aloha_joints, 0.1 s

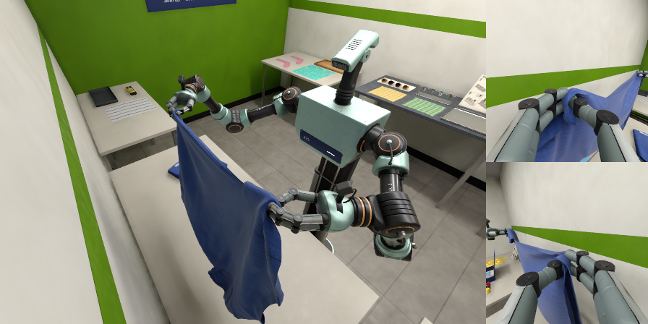R joints 52 36 95 89 -66 65, 642 -255 1513, 67 74 0, 74 -67 0, 0, tips 0 -5 146, 12 5 147, -12 4 147. L joints 51 36 103 76 -63 77, 640 252 1523, 77 -64 0, -64 -77 -1, 0, tips 0 7 146, 12 -6 148, -12 -6 147. Torso joints 850. Base. Camera 856 438 1895, -44 -61 -67, -81 59 0
[0.884, 0.626, 1.796, 1.325, -1.101, 1.336, 0.00, 0.000, 0.007, 0.146, 0.012, -0.006, 0.148, -0.012, -0.006, 0.147, 0.908, 0.635, 1.654, 1.552, -1.148, 1.138, 0.00, 0.000, -0.005, 0.146, 0.012, 0.005, 0.147, -0.012, 0.004, 0.147, 0.850, 0.000, 0.000, 0.000]

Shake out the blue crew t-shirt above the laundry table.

[0.880, 0.635, 1.807, 1.332, -1.096, 1.344, 0.00, 0.000, -0.026, 0.125, 0.012, 0.020, 0.133, -0.012, 0.019, 0.133, 0.905, 0.643, 1.666, 1.557, -1.144, 1.147, 0.00, 0.000, 0.026, 0.125, 0.012, -0.021, 0.132, -0.012, -0.020, 0.133, 0.849, 0.001, 0.000, 0.000]
